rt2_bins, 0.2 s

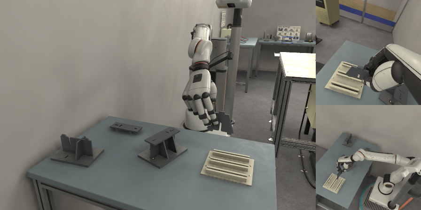R 509 155 159, 4 34 -94, 99 -10 0, 0, tips 21 56 176, 34 76 178, 9 78 177, -15 60 79, -31 59 72. Base. Camera 1343 280 547, -86 -36 -37, -38 93 -2

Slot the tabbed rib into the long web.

0 138 92 136 127 129 104 255 128 128 128 128 128 128 128 128 128 128 128 128 128 128 128 128 128 128
